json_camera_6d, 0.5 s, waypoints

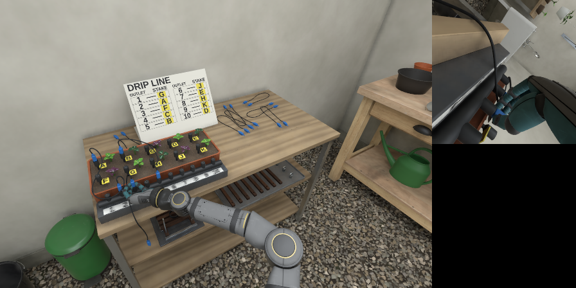R -291 148 804, -52 -43 74, -85 34 -41, 6, tips 11 29 104, 18 47 105, 3 48 105. Base. Camera 1544, 0 -78 -63
{"arm": {"position": [-0.291, 0.148, 0.804], "rotation": [0.074, 0.839, 0.539, -0.850, 0.336, -0.406], "gripper": 0.006, "thumb": [0.011, 0.029, 0.104], "index": [0.018, 0.047, 0.105], "middle": [0.003, 0.048, 0.105]}, "base": [0.000, 0.000, 0.000]}

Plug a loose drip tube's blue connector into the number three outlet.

{"arm": {"position": [-0.290, 0.147, 0.805], "rotation": [0.073, 0.842, 0.534, -0.850, 0.332, -0.409], "gripper": 0.000, "thumb": [0.019, 0.049, 0.096], "index": [0.016, 0.034, 0.100], "middle": [0.004, 0.041, 0.102]}, "base": [0.000, 0.000, 0.000]}
